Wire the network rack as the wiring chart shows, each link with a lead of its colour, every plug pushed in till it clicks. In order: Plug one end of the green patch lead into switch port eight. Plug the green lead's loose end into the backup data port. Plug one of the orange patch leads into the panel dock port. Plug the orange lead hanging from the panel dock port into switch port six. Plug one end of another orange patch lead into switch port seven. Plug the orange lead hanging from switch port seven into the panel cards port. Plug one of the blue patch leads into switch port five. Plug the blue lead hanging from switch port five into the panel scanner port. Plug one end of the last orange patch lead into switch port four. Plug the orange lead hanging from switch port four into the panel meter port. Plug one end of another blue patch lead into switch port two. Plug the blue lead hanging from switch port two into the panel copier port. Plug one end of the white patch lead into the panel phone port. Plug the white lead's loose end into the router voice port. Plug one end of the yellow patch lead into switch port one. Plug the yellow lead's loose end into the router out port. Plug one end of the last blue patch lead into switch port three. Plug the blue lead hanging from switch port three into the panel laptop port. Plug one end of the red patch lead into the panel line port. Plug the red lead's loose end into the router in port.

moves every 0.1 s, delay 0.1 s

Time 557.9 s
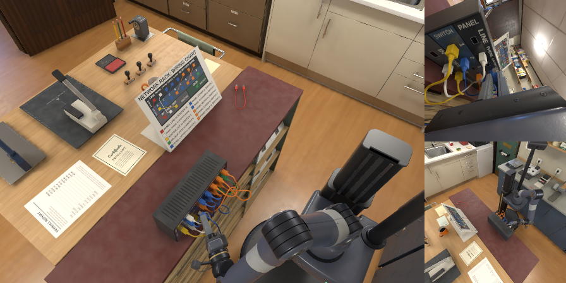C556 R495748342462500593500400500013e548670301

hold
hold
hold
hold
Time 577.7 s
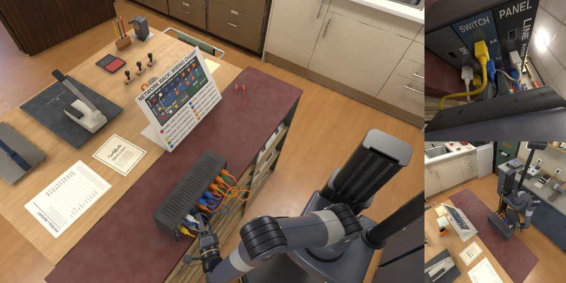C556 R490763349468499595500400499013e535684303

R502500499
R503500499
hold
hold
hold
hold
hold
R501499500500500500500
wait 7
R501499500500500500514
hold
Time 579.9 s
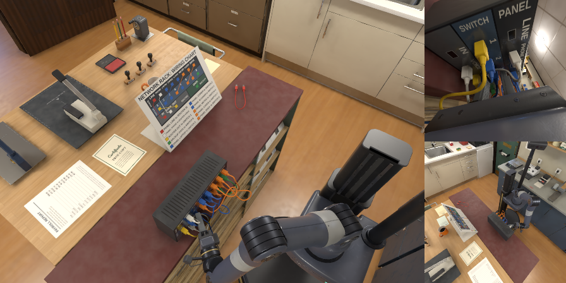C556 R490763349467499595500400499027e536683303

R501500500
R502501499
R503501497500501500500
R504500494
R504499492
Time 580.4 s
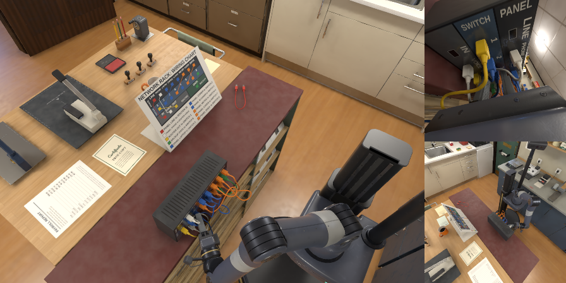C556 R490763348468499595500400499027e536684303

R506499490
R507500488
R511500485
R513500485500499499500
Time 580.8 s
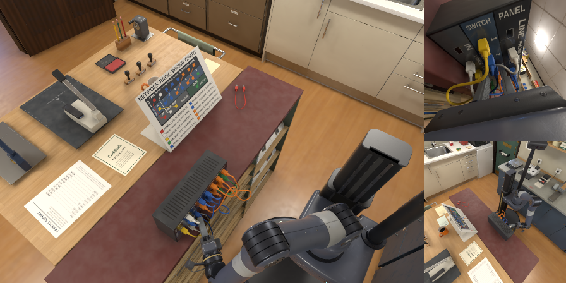C556 R492763344468499595500400499027e537684299

R515500485500497497500
R515501486501496494504
R513503488502494491500
R512504489502492489500
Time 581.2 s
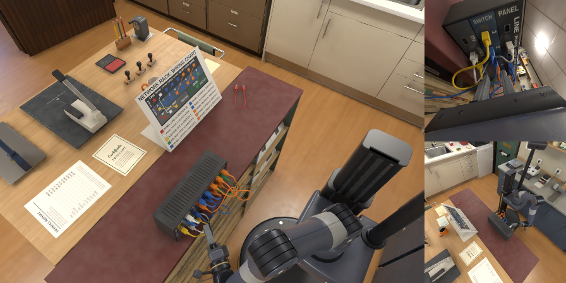C556 R498763337465500593495400499028e541682294

R512504490502492488500
R511504491503492488500
R511504491503491488500
R512504491503491489500
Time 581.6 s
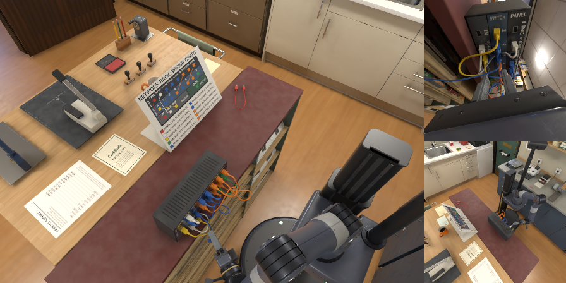C556 R503765332454504589478403493031e545680289

R512505490503491488500
R511506491503491488504
R510509492504491488500
R509512494504491487500
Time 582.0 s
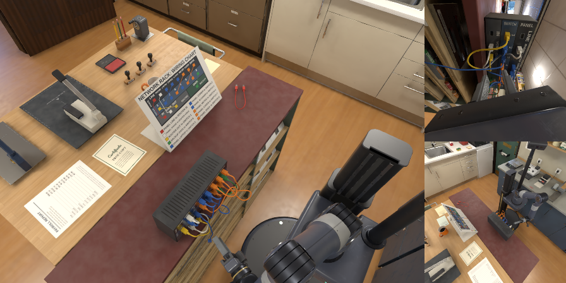C556 R508768328443509582463408484031e549678286

R507516496504492486500
R506520497504493485500
R504524498504493485500
R503525499504493485500
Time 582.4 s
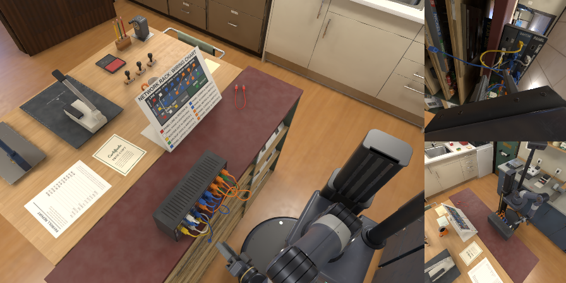C556 R511775326436516575448419473035e550680282

R503526499504494485504
R504527500504494486500
R504527500504493486500
R505525500503493486500
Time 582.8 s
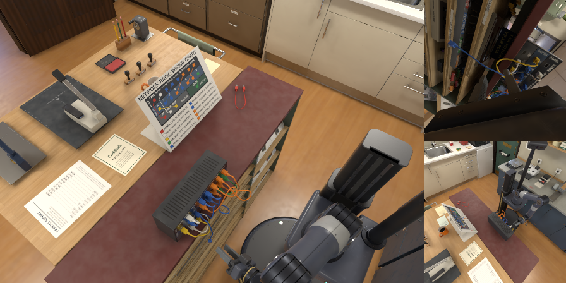C556 R513786325433526570435434462039e547687280

R505525499503494486500
R506525499503494486500
R505522499503495487500
R504518498502495489500
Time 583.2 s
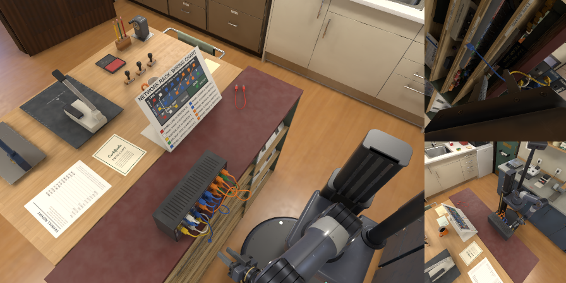C556 R515797325433536565427451452039e544692278

R503513499501496493500
R502508500501498496500
R501503501500499498500
hold
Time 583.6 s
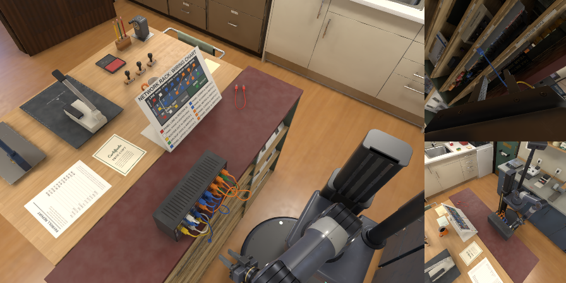C556 R516803324434542563425461447039e542695278

hold
R500500500
hold
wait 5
R499502502501501499500
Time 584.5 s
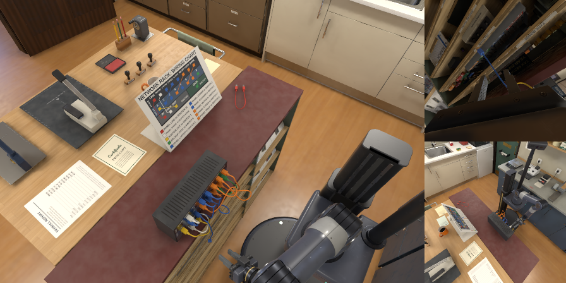C556 R516803324434543562425462447039e542695278

R497504503502503497503
R494508504503505496500
R493511506503507495493
R492513509504509493500
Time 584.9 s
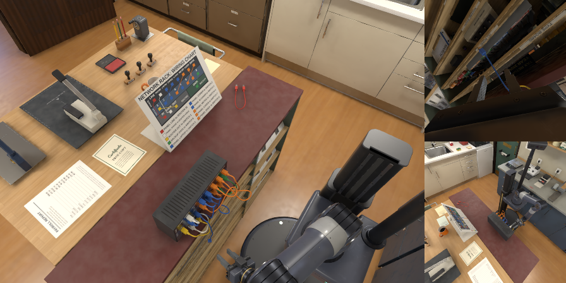C556 R514806325440543567420467450042e541696279

R491514510504510491492
R490516511502511490500
R490517510501511490497
R490518510500510490500
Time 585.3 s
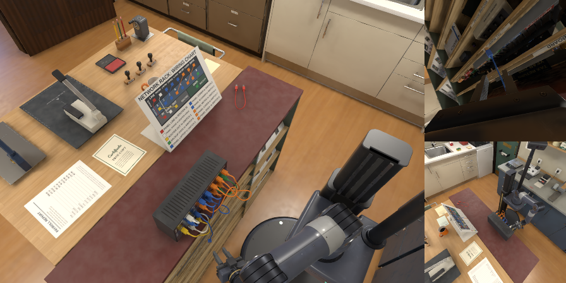C556 R510813330457547577410480462031e536700284

R491519509498510490500
R491518509497510490500
R491517510496509490496
R491515509495508490500
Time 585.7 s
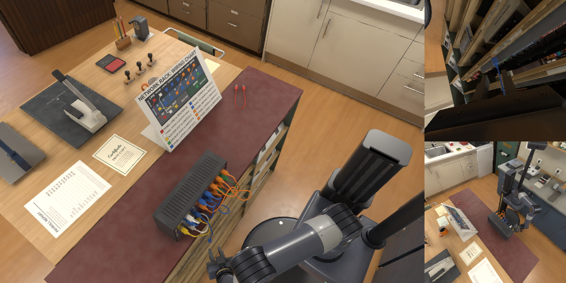C556 R505821333477554581403494476027e530705290

R493512507495506492500
R495508504496504495500
R497505502498503497500
R499502501
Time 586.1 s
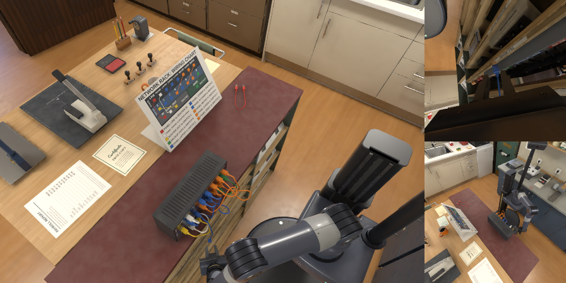C556 R502826336490561579401503485026e527708297

hold
hold
R500500501
R500501502499501500500
R500501504
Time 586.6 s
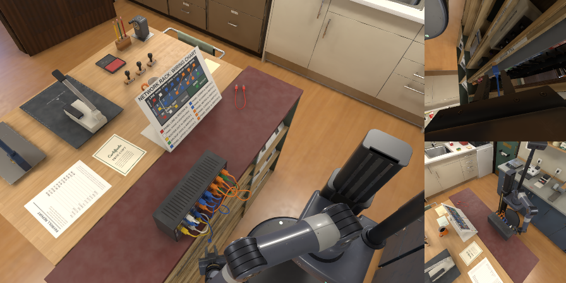C556 R502826336491561579401504486026e526709297

R500501505
R500502505500502501500
R499503505
R499502505499502501500
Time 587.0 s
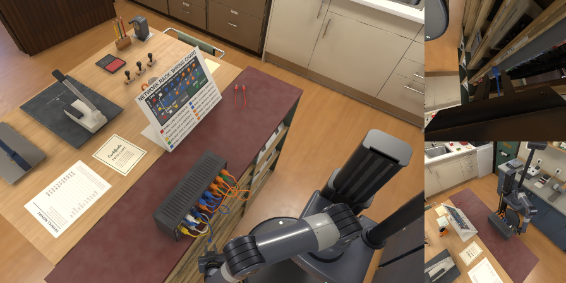C556 R502827338493561579401503488026e525709299

R499502504
R500502505
R500503505500501500500
R500503505499502501500
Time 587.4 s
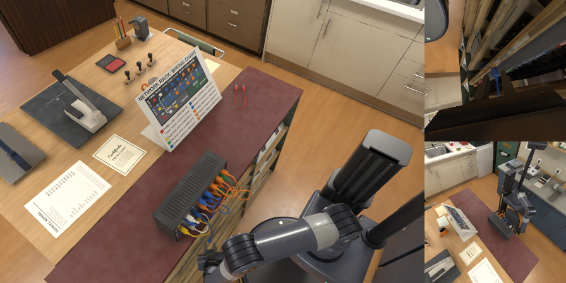C556 R501829340494562578401503489026e524710301

R500502505
R501502505
R501503505
R500504505
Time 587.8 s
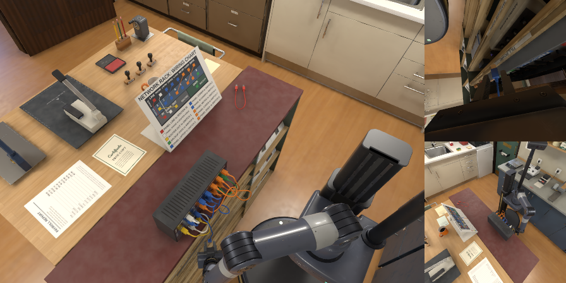C556 R501830342494563578400502491026e524711302

R500503505
R501503505
R501503505
R500503503
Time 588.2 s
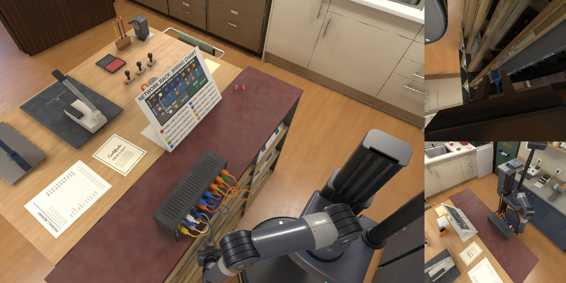C556 R501832344494563578400502491026e523712304

hold
R500500501
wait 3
R501500500500500500474
hold
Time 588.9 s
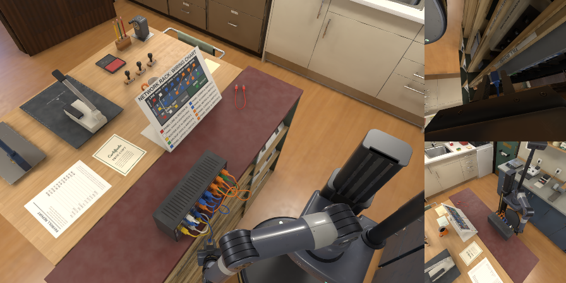C556 R501832345494563578400502491026e522713305

hold
hold
hold
hold
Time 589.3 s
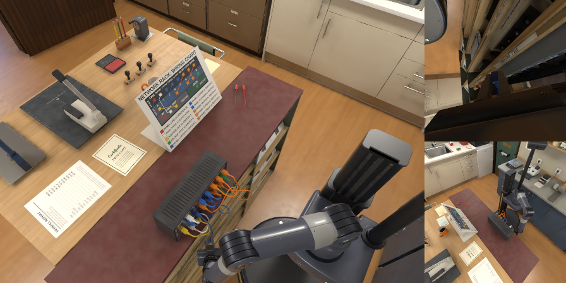C556 R501832345494563578400502491015e522713305

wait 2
R502497499
R504495498
R507492496
R509489494
R511485491500501501500
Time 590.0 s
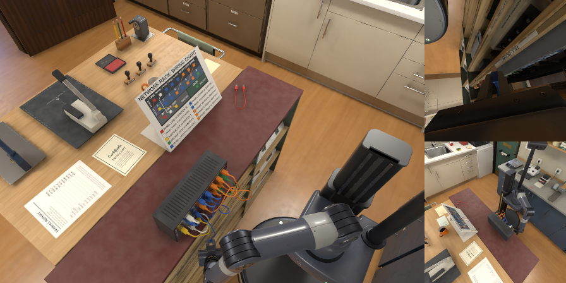C556 R503831344494563578400502491015e523711304

R512483489500501503500
R513481487499502506500
R513479485498503508500
R513478483496504511500
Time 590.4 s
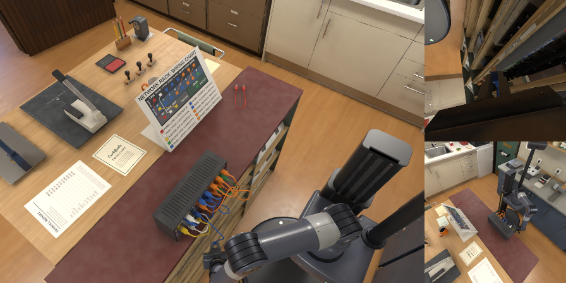C556 R507824339492563577400497492015e527704299

R513478483495504514500
R512477483495505515500
R511476484494505515500
R510477485494506514500
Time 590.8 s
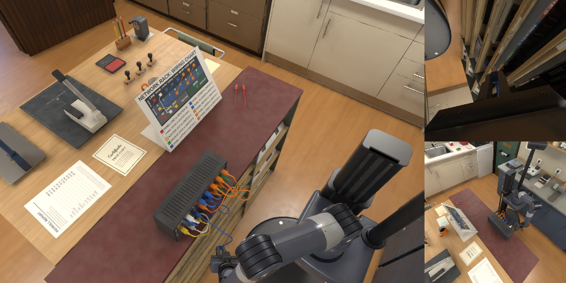C556 R513814332484566574403478499015e534692294

R509477486493506514500
R506478491493507514500
R503477495493508514500
R501478498493508513500
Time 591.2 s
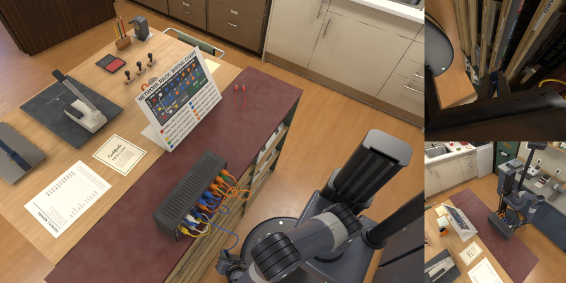C556 R516804326476569569410458511015e542681293

R499478500492508513500
R499480501492509512500
R499480499492509512500
R499479498493509512500
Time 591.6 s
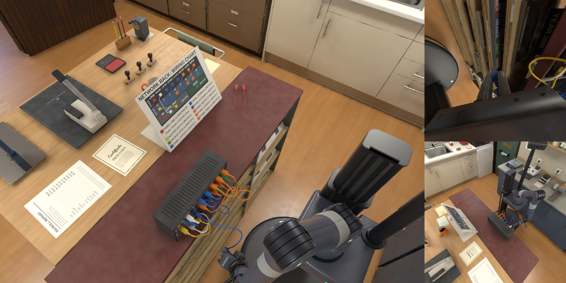C556 R516795325471571564422444528015e549671297

R499477498492509513500
R499478499492509513500
R499478500491509513500
R499478499491508512500
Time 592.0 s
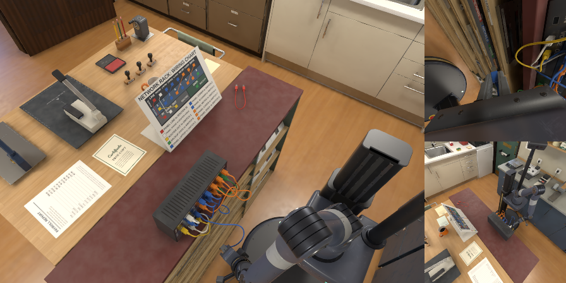C556 R516786324466573559439435545015e557662301

R498478499491509512500
R498479499491509512500
R498481499491508512500
R499488500495505507500
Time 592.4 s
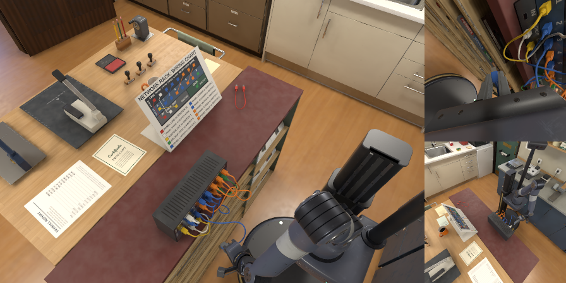C556 R515776324460574554458433561015e566655307

R500496501498502502500
hold
hold
R500491500496503505500
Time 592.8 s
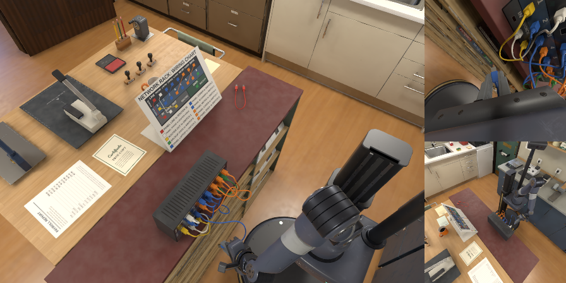C556 R514773324458574552465434566015e569652309

R499483501492507510500
R499479501490508512500
R499480500490508511500
R499480500491508511500
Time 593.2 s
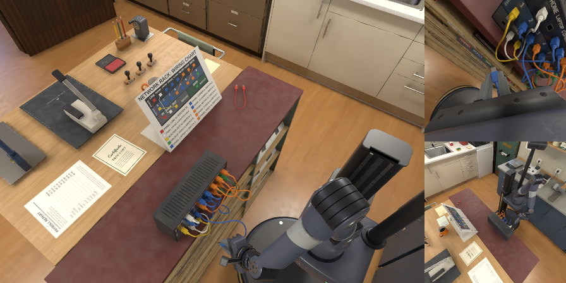C556 R514768324453574548479437575015e575649313

R499480500490508511500
R500481500490508511500
R500482500490508511500
R499482502490509511500
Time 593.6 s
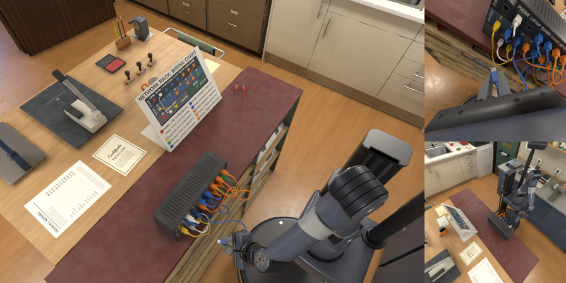C556 R514759324446572544498447585015e584645318

R498483506490509510500
R497484509490511510500
R496485511490512510500
R495487513490512510500
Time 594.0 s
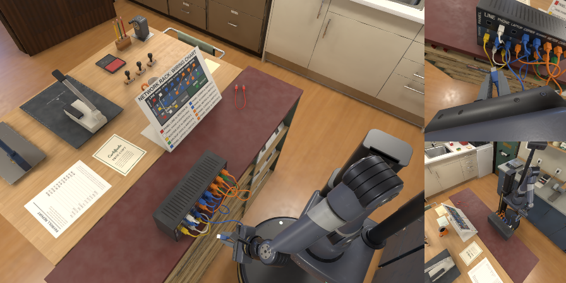C556 R513752326441570541517462591015e592643323

R495488514490512509500
R494490516490513509500
R492492515491512509500
R489495515491512508500
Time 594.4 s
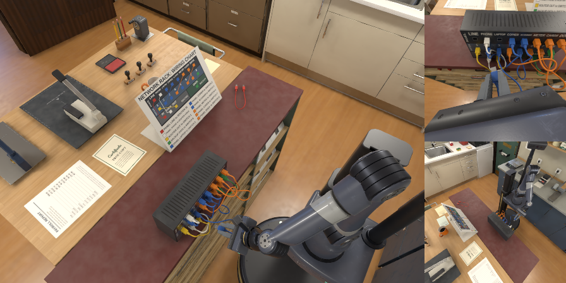C556 R511747332439568541539480590015e597642326

R488497514492512507500
R487500513493510506500
R485502512494508504500
R485507512497504502500
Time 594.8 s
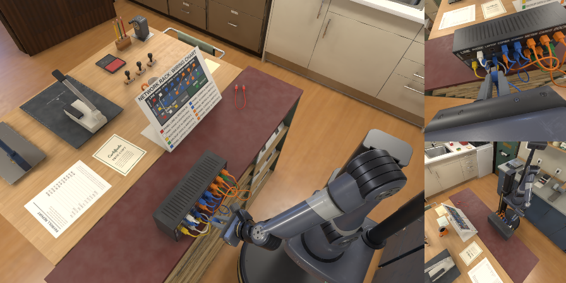C556 R506746338439567543555496583015e594642326

R485509512499502501500
R486509511
R486508510
R488505508
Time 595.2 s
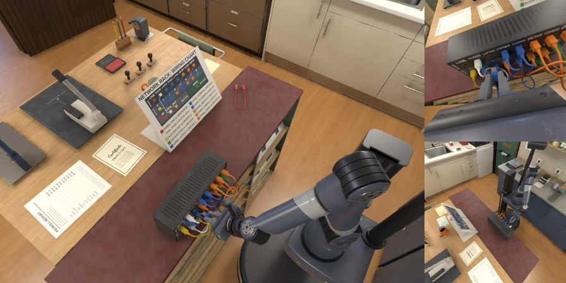C556 R499749343440567544559500581015e586644326

R490502507
R494500505
R497500503
hold
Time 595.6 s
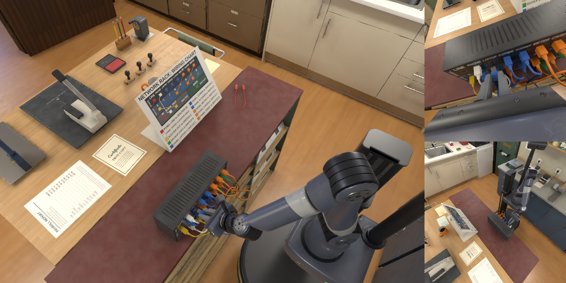C556 R494751346440567544559500581015e581645327

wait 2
R500500500
R498500500499499500500
R497501501
R497500502499498499500
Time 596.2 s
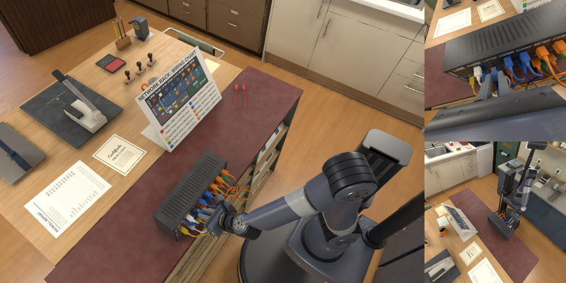C556 R494751346440567543558500581015e581645327

R497500501
R497500501500499499500
R498501502500499499500
R498500502
